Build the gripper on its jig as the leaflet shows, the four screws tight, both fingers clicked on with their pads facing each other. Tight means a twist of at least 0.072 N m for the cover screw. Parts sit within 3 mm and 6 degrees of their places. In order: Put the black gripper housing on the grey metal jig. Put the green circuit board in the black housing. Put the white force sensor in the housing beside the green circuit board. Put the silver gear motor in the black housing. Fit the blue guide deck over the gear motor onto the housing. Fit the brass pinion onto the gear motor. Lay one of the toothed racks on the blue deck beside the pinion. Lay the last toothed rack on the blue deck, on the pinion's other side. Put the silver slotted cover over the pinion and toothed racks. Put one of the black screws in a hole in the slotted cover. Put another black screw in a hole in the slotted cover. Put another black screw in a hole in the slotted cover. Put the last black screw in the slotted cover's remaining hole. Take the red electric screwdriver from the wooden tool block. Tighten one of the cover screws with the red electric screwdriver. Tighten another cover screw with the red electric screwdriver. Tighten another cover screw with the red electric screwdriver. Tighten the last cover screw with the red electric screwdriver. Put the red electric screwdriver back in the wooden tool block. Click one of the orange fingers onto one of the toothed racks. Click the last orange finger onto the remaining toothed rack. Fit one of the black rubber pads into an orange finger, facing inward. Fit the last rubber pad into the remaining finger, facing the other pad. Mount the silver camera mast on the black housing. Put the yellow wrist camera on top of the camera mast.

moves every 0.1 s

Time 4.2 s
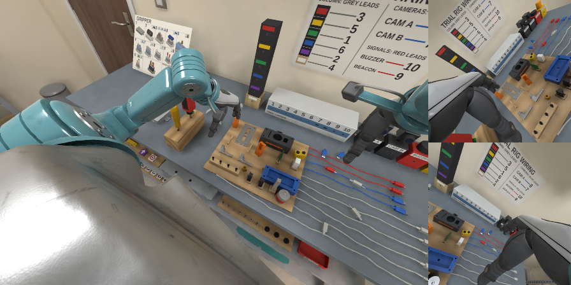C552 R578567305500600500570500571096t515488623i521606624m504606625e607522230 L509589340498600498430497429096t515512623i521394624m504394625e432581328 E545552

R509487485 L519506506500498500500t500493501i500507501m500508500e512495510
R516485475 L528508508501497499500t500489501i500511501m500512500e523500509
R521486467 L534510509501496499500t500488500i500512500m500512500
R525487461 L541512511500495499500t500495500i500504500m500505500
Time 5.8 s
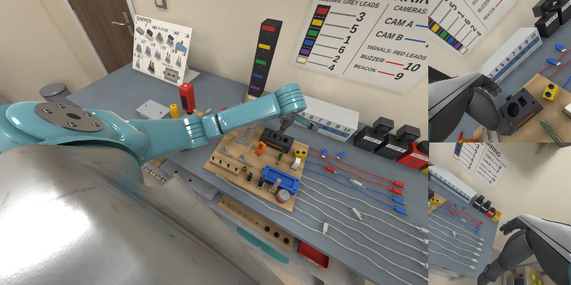C552 R620546238500600500570500571096t515488623i521606624m504606625e610527154 L565614357500600500450500414073t515497625i521409626m504409625e483585325 E545552

R528488455 L502511500
R526489458 L500507500
R524490462 L500504500
R520492467
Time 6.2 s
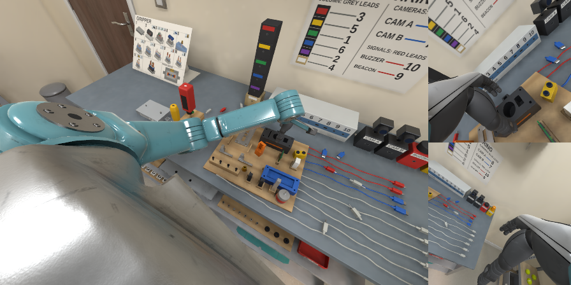C552 R630541222500600500570500571096t515488623i521606624m504606625e602530142 L566617357500600500449500414073t515497625i521409626m504409625e483586325 E545552

R517493473
R513494479
R510496485
R506498492
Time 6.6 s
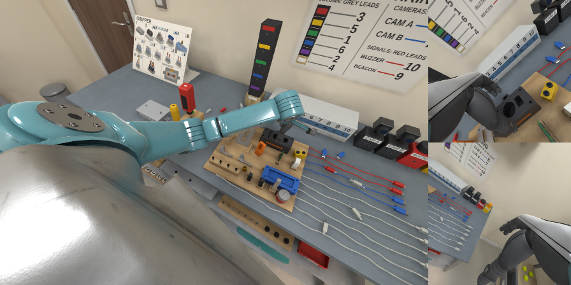C552 R637538211500600500570500571096t515488623i521606624m504606625e599531138 L566618357500600500450500414073t515497625i521409626m504409625e483586324 E545552

hold
R500500500
hold
L500501500
L500506501
